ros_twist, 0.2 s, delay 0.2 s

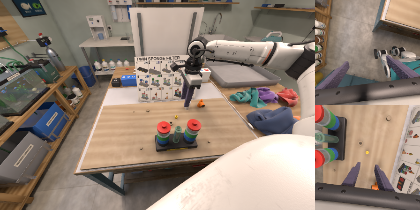R 445 -371 995, -1 0 -100, 92 -39 -1, 48. L 231 335 1129, 0 0 -100, 0 -100 0, 128. Base. Head -29 44. Camera 142 -40 1375, 63 -34 -70, -48 -88 0

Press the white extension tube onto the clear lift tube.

right_twist: {linear: {x: 0.073, y: -0.142, z: -0.054}, angular: {x: 0.00, y: 0.00, z: 0.00}}
right_gripper: {position: 0.048}
left_twist: {linear: {x: 0.000, y: 0.000, z: 0.000}, angular: {x: 0.00, y: 0.00, z: 0.00}}
left_gripper: {position: 0.128}
cmd_vel: {linear: {x: 0.000, y: 0.000}, angular: {z: 0.00}}
head: {pan: 0.00, tilt: 0.00}
